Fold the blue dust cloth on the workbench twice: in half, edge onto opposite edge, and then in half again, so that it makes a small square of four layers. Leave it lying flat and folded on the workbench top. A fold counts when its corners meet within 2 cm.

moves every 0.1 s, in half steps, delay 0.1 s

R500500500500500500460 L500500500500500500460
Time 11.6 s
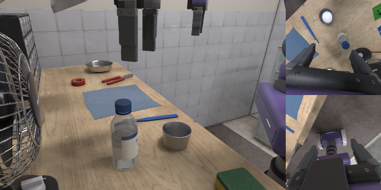C524 R557519445500600500535500594094e631452452 L503519345500600500465500406094e577462333

R496508499500496500460 L496508507500508500460
R486522495500492500460 L489522515500522502460
R478534493499488502460 L481534523497536505500
R471540490497486505460 L472540531496544507460
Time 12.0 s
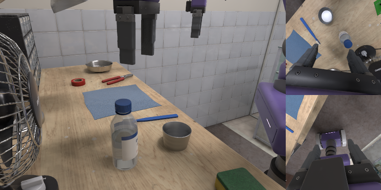C524 R554523445499600499530501595063e628453452 L501523348498600499451499413066e575463334

R467544489498484509473 L470544540492548510470
R462546486496482511500 L467546543489550513500
R460546487495482514500 L463546546486552518500
R458546485495482515500 L462544548484552518500
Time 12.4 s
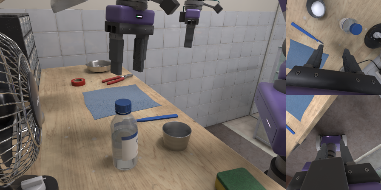C524 R545535441491599495515506599036e623455452 L492535358485599493420484443054e571465337

R458544485495482515500 L464542547480550519500
R456542486494484518500 L462540548478548520500
R456540486494484518500 L460540550474548520500
R456538486496484517500 L460538550472548519500
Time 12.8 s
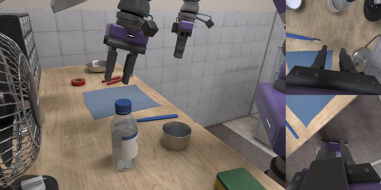C524 R535544438479597490501511599036e617458454 L484544369467593484409464481036e568468344

R455538484496484519500 L460538550471546517500
R455538484496484519500 L460538548469546516500
R456536486498482517500 L460536548466544512500
R456536486500482516500 L458534551465544510500
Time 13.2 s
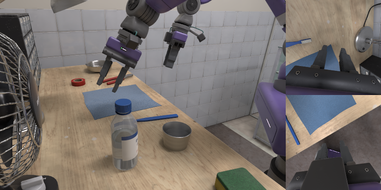C524 R525553435468593484486512598036e611463455 L475552381451584476413456523036e563474355

R453536484500484516500 L458536551464544506500
R453536484501484514500 L460536550464544504500
R456534486503484512500 L462534548463542500500
R458532487504484509500 L463532546464542494500
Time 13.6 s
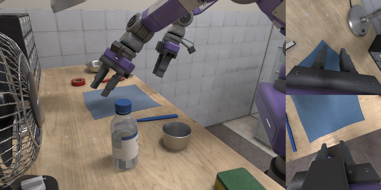C524 R516560432462590482475509596036e603470456 L467559390442577473426464557036e557484366

R462530488506484507500 L466530541469540489500
R468528487507486504500 L469528536473536488500
R473524488507486503500 L474524531475532489500
R477520491505488503500 L480522527477530491500
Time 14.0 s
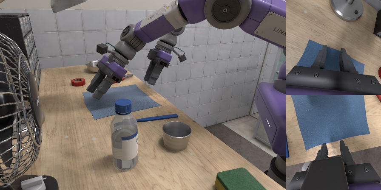C524 R509566429461590481463503593036e596476455 L461565399441576472443486581036e553497374

R480518494503490503500 L483518523480526492500
R483516496505492503500 L484516520484522492500
R485518495504494501500 L486518518488514494500
R482520494 L484520520
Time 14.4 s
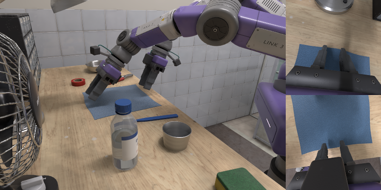C524 R504570428461590481457500590036e592481454 L457570404441575472457500590036e552507378

R486518495 L488516517
hold
hold
hold
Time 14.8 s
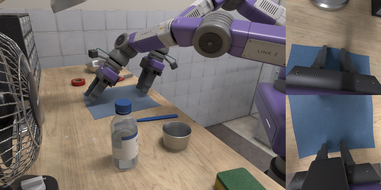C524 R503572427461590482457500590036e590483453 L456571405441575472457500590036e552512381

hold
R498502500 L498504500
R498512500 L498512500
R498524500498500500500 L498522499
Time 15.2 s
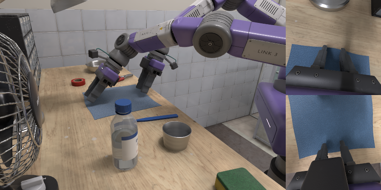C524 R503574427461590481457500590036e589484453 L455573405441575472457500590036e551513381

R498524500 L498522499
R498514500 L500512500
R502510500
R502508501
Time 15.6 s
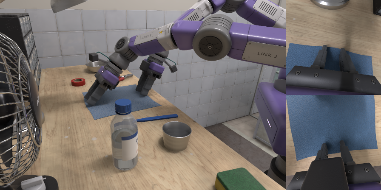C524 R502575427460589481457500590036e589485453 L455574405440575472457500590036e551515381

L500510500
R502510500
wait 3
R500510500501500498490 L500512500501500498490
R500510500501500498490 L500512500501500498490
R502510500500500498490 L500512500500500498490
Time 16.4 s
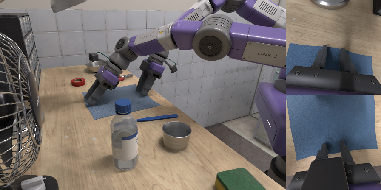C524 R502575427460590481457500590036e589485453 L455574405440575472457500590036e551515381

hold
R500510502500500500490 L500512502501500498490
R500510500502500500490 L500512500501500498490
R500512500501500498490 L500512500501502498490
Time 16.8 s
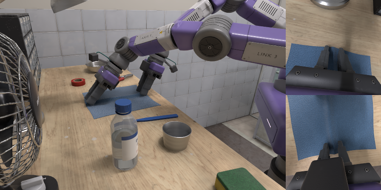C524 R502575427459589481457500591026e589485453 L455574405440575472457500590026e551515381

R500510500500500498490
R500510502500500498491 L500510502500500498500
R500512502501500498492 L500510502500500498492
R500512502501500498492 L500512502500500500492
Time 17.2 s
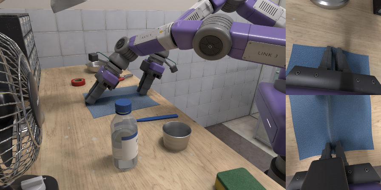C524 R502575427460589481458500591007e589485453 L455574405440575472458500591007e551514381

R500510502500500498495 L500510500502500500495
L500510500501500498500
hold
hold
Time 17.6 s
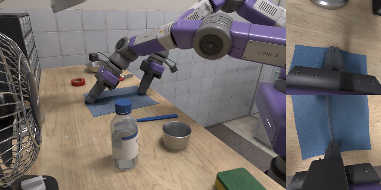C524 R502575427460589481458501591002e589485453 L455574405440575472458499591002e551514381

hold
R509490504499500502500 L509490504498500500500
R520468508497500505500 L520470506495500503500
R534446504496500507500 L532446507494500508500
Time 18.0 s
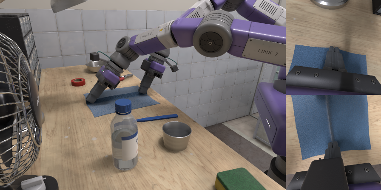C524 R505571428457588479458501591002e592481455 L458570406438573471458501591002e552509381

R546436502493500506500 L544434502491500506500
R552436494491500504500 L552434494490500502500
R556440485490500502500 L556440487490500500500
R562446473490500500500 L562446475488498501500
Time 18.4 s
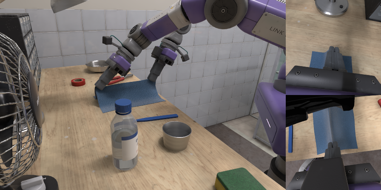C524 R515558427454585475458504591002e604470459 L468558405436570467458505591002e558490379

R566452464489500498500 L563452463487500499500
R561460453489500496500 L561460453489500496500
R557470446491500496500 L557468444489500496500
R552478443491500496500 L550476443489500496500
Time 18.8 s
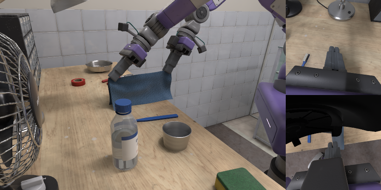C524 R530548415455584468458513590002e615461458 L483548394437567461459514590002e567474372

R544484444491500496500 L544482442491498496500
R535488449491500496500 L537488448493498496500
R530492454493500496500 L528492454493500496500
R524496462495500497500 L522494462493500497500
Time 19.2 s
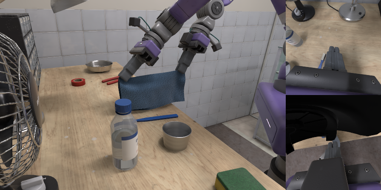C524 R538546404458583463459519589002e619458455 L491545383439566457459520589002e572466365

R518498471496500499500 L517496469
R510498483498500499500 L510500483498500499500
L503500493
hold
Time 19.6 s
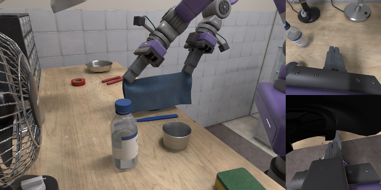C524 R540546401458583462459520589002e620457454 L493545380439566456459521589002e573464362

hold
hold
hold
hold
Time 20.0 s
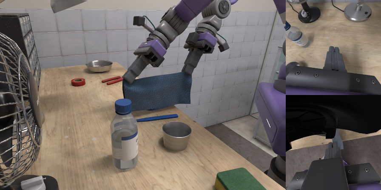C524 R540546401458583462459520589002e620457454 L493545380439566456459521589002e573464362

hold
hold
hold
hold
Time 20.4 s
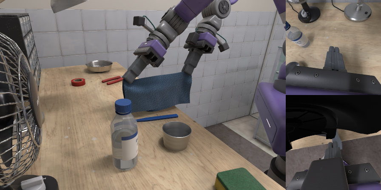C524 R540546401458583462459520589002e620457454 L493545380439566456459521589002e573464362

hold
hold
hold
hold
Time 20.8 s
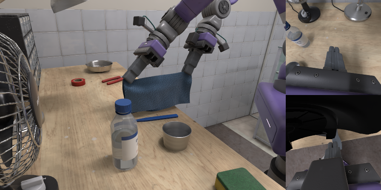C524 R540546401458583462459520589002e620457454 L493545380439566456459521589002e573464362

hold
hold
hold
hold
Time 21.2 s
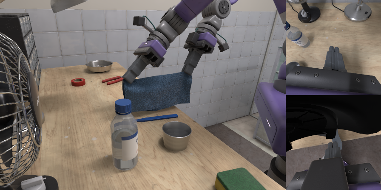C524 R540546401458583462459520589002e620457454 L493545380439566456459521589002e573464362

hold
hold
hold
hold
R490504521496500499500 L490504521496500499500
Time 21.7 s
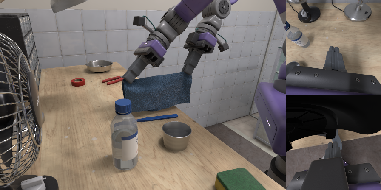C524 R540546401458583462459520589002e620457454 L493545380439566456459521589002e573464362

R481508541491500496500 L479510542493500497500
R474524557486500493500 L472524558486500495500
R473538560482500494500 L472540558482500494500
R474550555480500492500 L474552555480500492500
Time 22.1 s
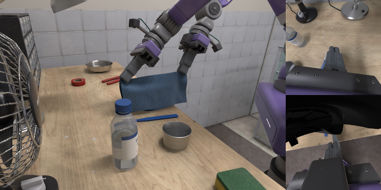C524 R535551412461580454460530587002e616465466 L487550391442564450460531586002e567475374

R475556553479500490500 L475556553480500492500
R477556551479500490500 L476556549482502492500
R478552546482500492500 L478554544482502492500
R480546539484500493500 L480546539484500493500
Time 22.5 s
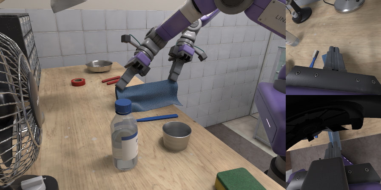C524 R530561422466575444462544581002e610481480 L483561400445560442462544581002e562494388

R483538535486500495500 L482538535486500495500
R487528532488500494500 L485528530489502496500
R489520525493500496500 L487520526491502498500
R493512514 L493510514496500499500
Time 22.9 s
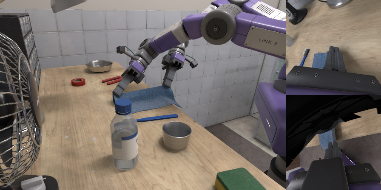C524 R527569430469571436465554577002e608492486 L479568408448557436465554577002e561513397

hold
hold
hold
hold
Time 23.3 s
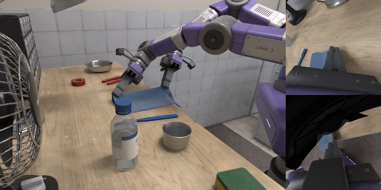C524 R526570431470571436465554576002e607492486 L479569409448556436464554576002e561514397

R500500500498500500540 L498500500500500500526
R500500500498500500540
R500500502500500498540
R500498502500500498540
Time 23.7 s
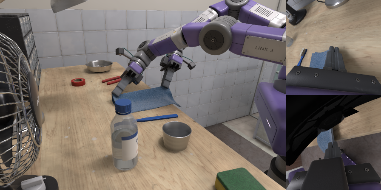C524 R526570431470570436465555576002e607493486 L479569409448556436464554576005e561515397

R500500500500500500540
R500500500500500500540
R500500500500500500529
hold
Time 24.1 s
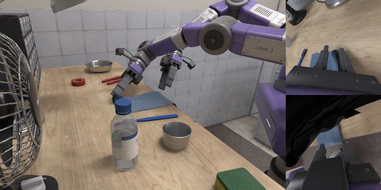C524 R526570431470570436465555576060e607493486 L479569409448556436464554576028e561515397

hold
hold
R502498501 L504498501
R511486514 L518484508
